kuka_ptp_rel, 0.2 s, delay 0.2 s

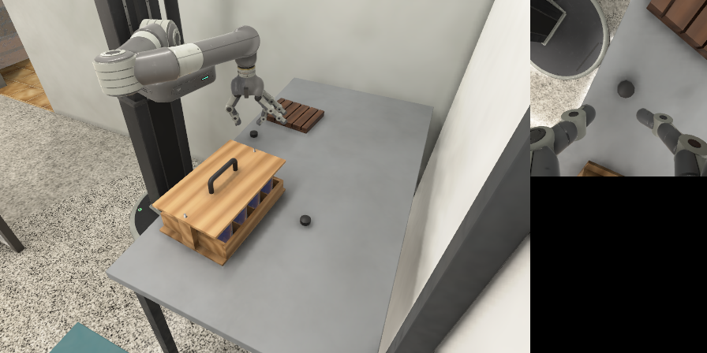R joints 56 84 94 141 -117 105 13, 386 96 85, 2 1 -100, 78 63 2, 54, tips 0 -43 176, 30 125 156, 0 34 178, -30 125 157. Torso joints 780. Base. Camera 1117 -679 741, -49 57 -66, 76 65 0

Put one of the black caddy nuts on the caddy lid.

PTP_REL {A1 -0.70, A2 0.17, A3 -0.54, A4 -0.02, A5 -0.42, A6 -0.20, A7 0.77}
GRIP(46.8)
SET_thumb({thumb_x 0.0, thumb_y 0.4, thumb_z 2.0})
SET_index({index_x 0.0, index_y 3.8, index_z -1.8})
SET_middle({middle_x 0.0, middle_y 11.7, middle_z 2.4})
SET_ring({ring_x 0.0, ring_y 1.0, ring_z -2.0})
